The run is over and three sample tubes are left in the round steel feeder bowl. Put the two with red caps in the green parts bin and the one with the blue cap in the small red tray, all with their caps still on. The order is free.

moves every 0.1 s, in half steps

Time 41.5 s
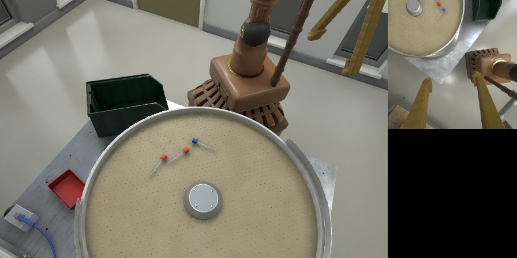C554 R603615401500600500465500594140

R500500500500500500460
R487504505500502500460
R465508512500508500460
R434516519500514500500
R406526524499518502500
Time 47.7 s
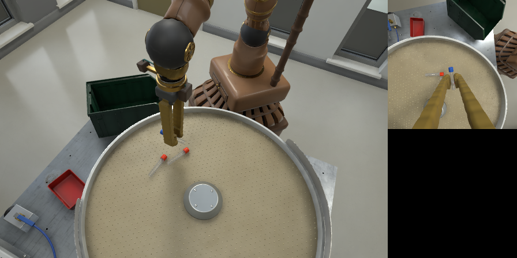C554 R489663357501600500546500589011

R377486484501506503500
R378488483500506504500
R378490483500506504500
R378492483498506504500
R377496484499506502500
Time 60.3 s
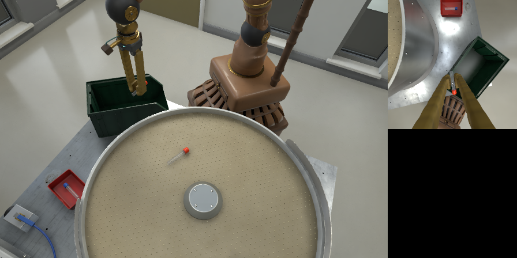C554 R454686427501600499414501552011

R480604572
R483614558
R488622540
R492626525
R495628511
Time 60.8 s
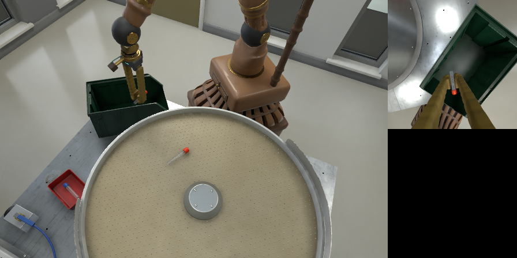C554 R449718440501600500414501552011

R500624504
R500602500
R500576500
R500550500
R500532500
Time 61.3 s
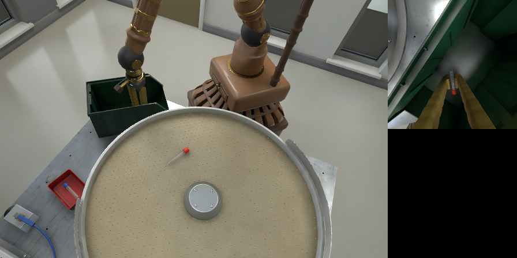C554 R449743441500600500414500552011

R500514500
hold
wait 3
R500500500500500500522
hold
hold
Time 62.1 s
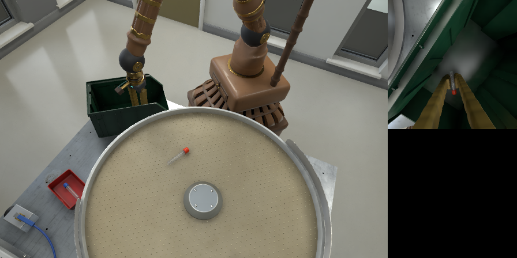C554 R449745441500600500414500552011

hold
hold
hold
hold
hold
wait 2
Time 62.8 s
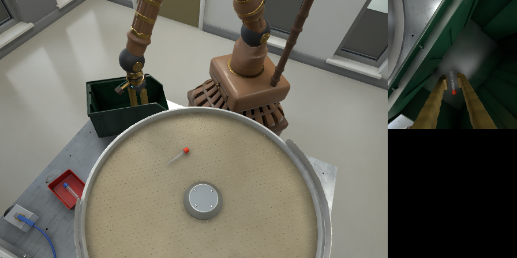C554 R449745441500600500414500552033

R500476500
R500450500
R500418500
R500396500
R501380498
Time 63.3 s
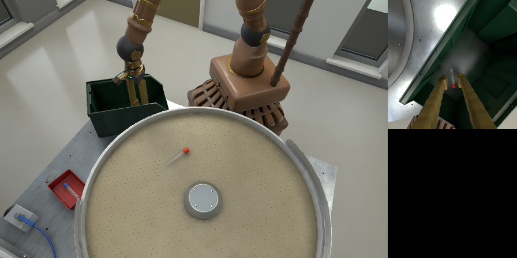C554 R449732441500600500414500552033

R502376494
R508376486
R512378475501502498500
R521384459501506498500
R526392446501508498500
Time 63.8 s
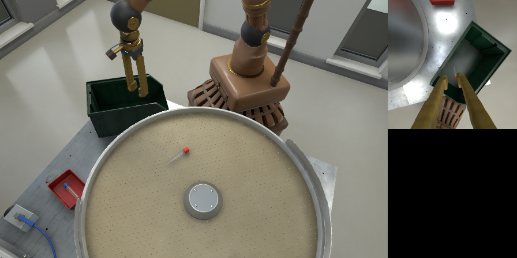C554 R452696435499600500415500553033

R534402432501508498500
R539410419501510498500
R543424410499510497500
R548438403499510497500
R551450396499510497500
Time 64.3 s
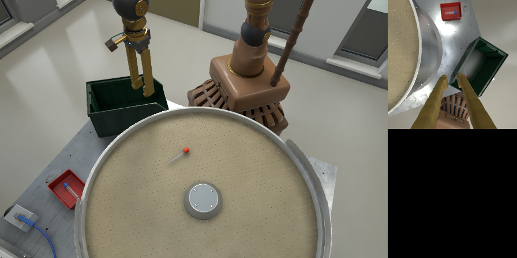C554 R463673414499600501421499561033

R553460392499510497500
R553470390498508499500
R554480388496508498500
R557488387497510497500
R556494384497510497500
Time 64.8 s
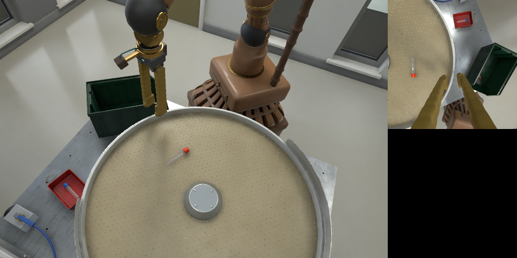C554 R477665384499600501426499568033

R556502384496510498500
R556506384496510498500
R553514390497508497500
R550520399497508497500
R538520423496506498500
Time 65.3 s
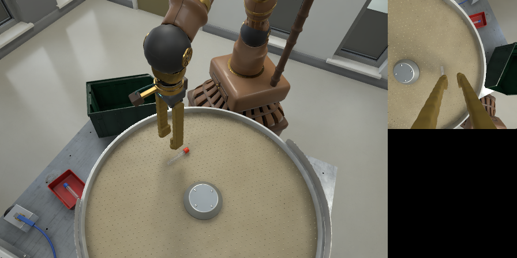C554 R491667355500600501432499574033

R526518448498504499500
R511510472
R504506491498502499500
R500498500
hold
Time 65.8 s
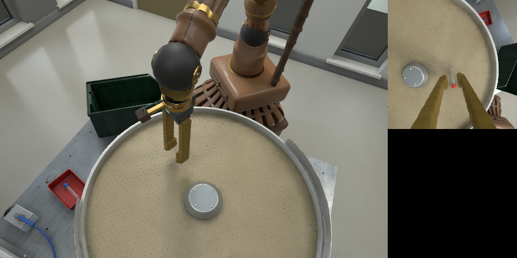C554 R495669348500600501434499575033

R500500500498500499500
R500500500
R500508500
R499524502
R499536502
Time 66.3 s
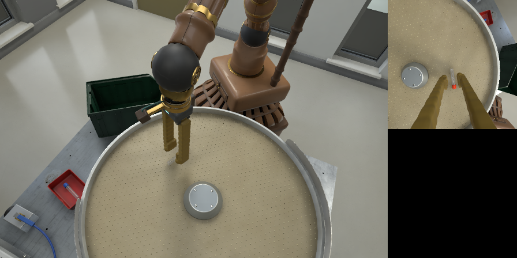C554 R495671348500600500434500575033

R500538500
R501532498
R500526500
R499518502
hold
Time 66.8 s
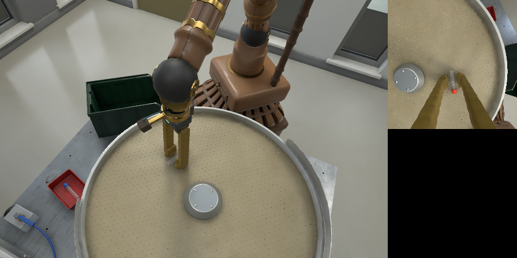C554 R495679348500600500434500575033

hold
R500504500500500500490
R500504500500500500490
R500504500500500500490
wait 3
R502504501500500500482
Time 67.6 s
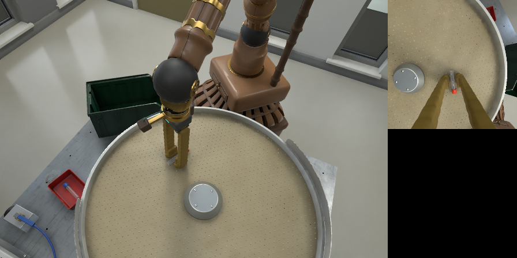C554 R495679348500600500434500575023

hold
hold
hold
hold
hold
R500504500
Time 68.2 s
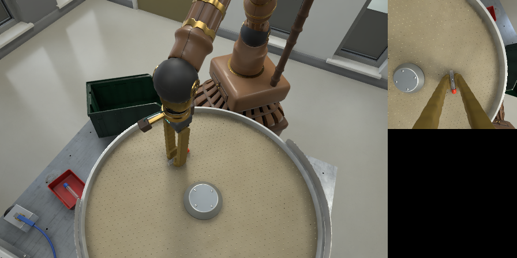C554 R495679348500600500434500575011

hold
R500496500500500500497
R499480502
R496458505
R494438509
R493438512
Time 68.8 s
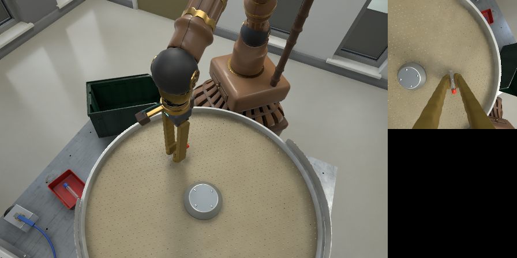C554 R494671349500600500434500575011

R492452514
R493474512
hold
hold
hold
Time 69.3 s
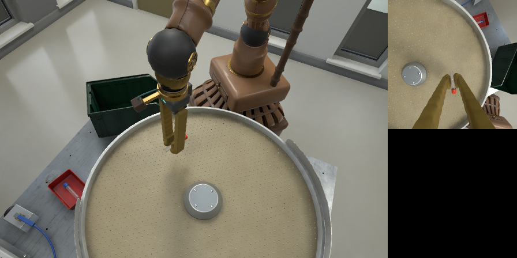C554 R493665351500600500434500575011

R487496516
R470492537
R449490561
R433492579
R424496590
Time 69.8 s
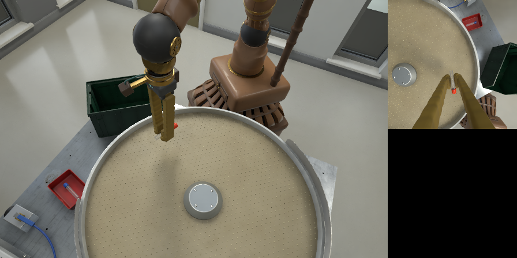C554 R483663363500600499434501575011

R420500595
R418504596
R420512597
R420518595
R421524593
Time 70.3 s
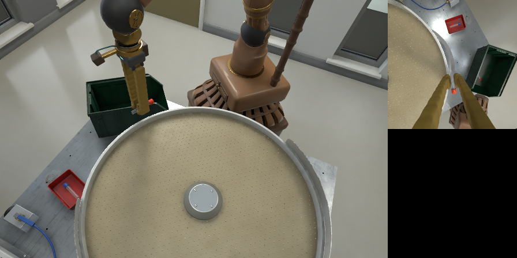C554 R462665389501600499434502575011

R421532593
R422538591
R425546588
R428556587
R430564582
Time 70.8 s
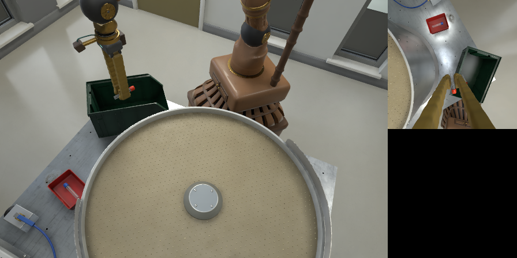C554 R441677413501600499434502575011

R434574577
R440586568
R447596561
R457604552
R466612540
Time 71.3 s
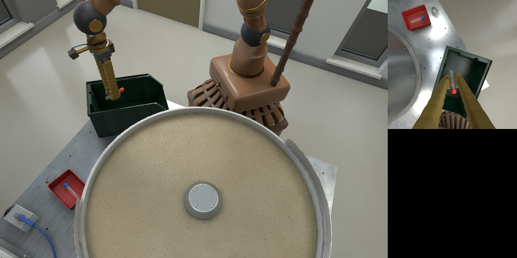C554 R427697429501600499434501575011

R478618528
R487622516
R495622507
R497614501
R500592500
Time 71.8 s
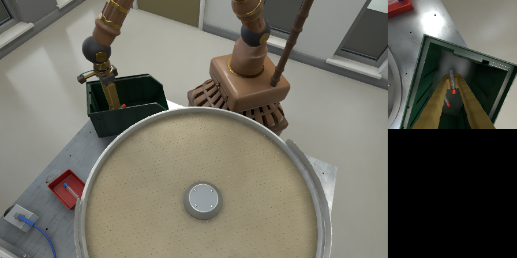C554 R423732435501600500434500575011

R500568500
R500546500
R502530501
R502514501
hold
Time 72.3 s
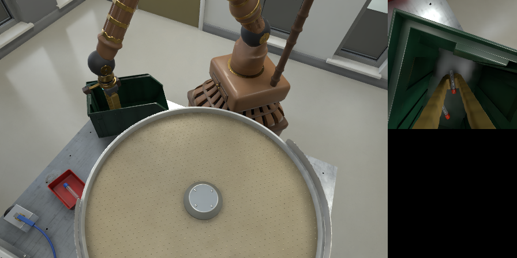C554 R423744435500600500434500575011

hold
hold
R500498500500500500522
hold
hold
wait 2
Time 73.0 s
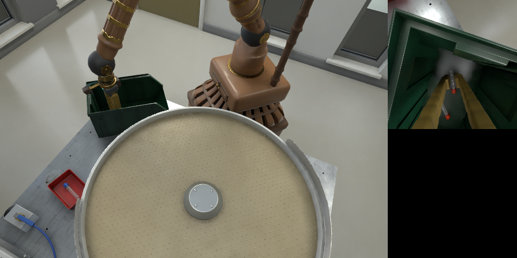C554 R423744435500600500434500575021

hold
hold
R500500500
R500490500
R500472500
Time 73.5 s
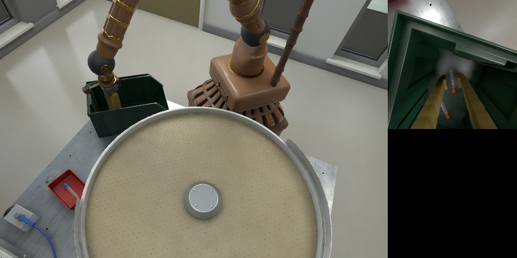C554 R423743435500600500434500575033

R500444500
R500416500
R500398500
R500390500
R500386500
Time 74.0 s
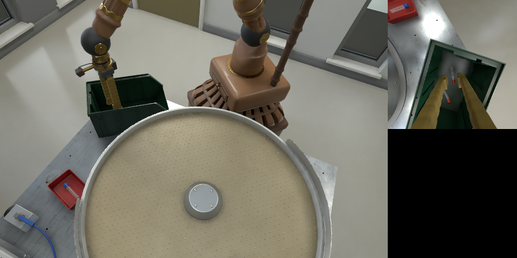C554 R423718435499600500434500575033

R500384500
R500388500
R500394500
R500412500
R500436500
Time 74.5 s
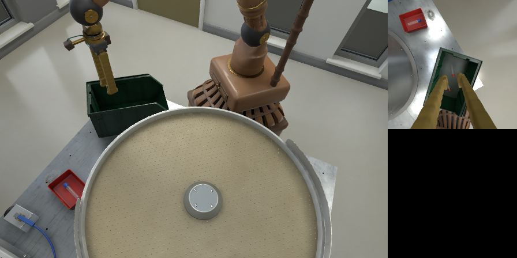C554 R423691435500600500434500575033

R500464500
R500486500
hold
hold
hold
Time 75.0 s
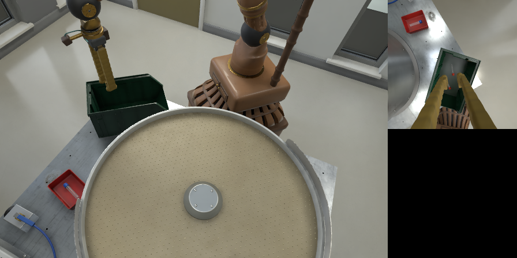C554 R423688435500600500434500575033

hold
hold
hold
hold
hold
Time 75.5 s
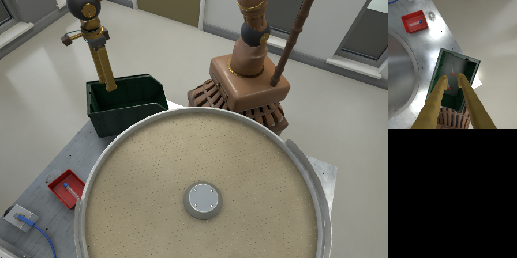C554 R423688435500600500434500575033

done
